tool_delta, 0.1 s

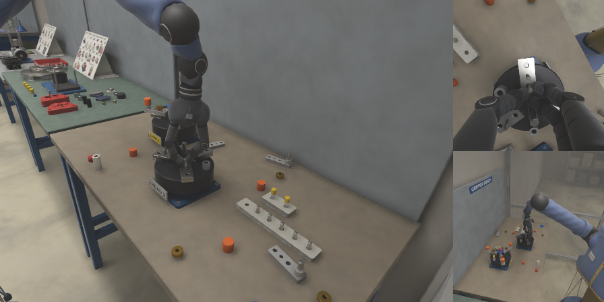R -96 411 707, -7 100 -4, -100 -7 -4, 0, tips 0 -9 176, 15 15 178, -15 8 177. Base. Camera 540, 2 48 88, 100 -5 0

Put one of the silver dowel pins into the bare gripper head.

R500500500t500503499i500495498m500499500 B500500500
